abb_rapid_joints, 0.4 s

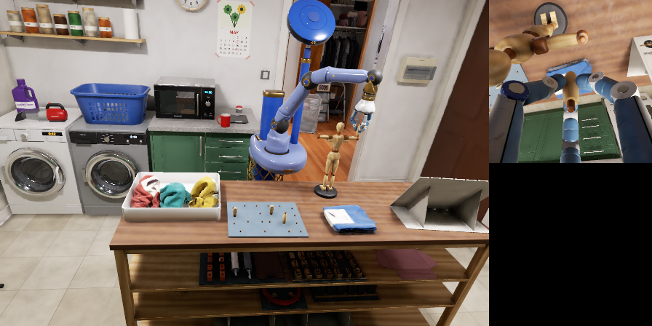R joints -32 24 11 61 -5 97 -2, 437 296 405, -1 -3 -100, 73 68 -3, 14, tips 0 -15 146, 13 8 146, -13 8 146. Torso joints 593. Base. Camera 1718 -512 860, -88 17 -44, 15 99 7
MoveAbsJ [-32.0,23.7,10.6,60.9,-5.2,97.3,-1.7], vmax, fine, tool0;
g_MoveTo 14.0;
Set_thumb [0.0,-14.6,145.8];
Set_index [13.0,8.0,145.8];
Set_middle [-13.1,7.8,145.9];
Set_torso [593.1];
Set_base [0.0,0.0,0.0];

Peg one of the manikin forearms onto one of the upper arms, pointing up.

MoveAbsJ [-36.1,22.6,11.9,62.0,-5.0,97.5,3.7], vmax, fine, tool0;
g_MoveTo 0.4;
Set_thumb [0.0,-8.0,142.9];
Set_index [4.3,3.6,141.8];
Set_middle [-4.8,2.8,141.8];
Set_base [0.2,0.0,0.0];
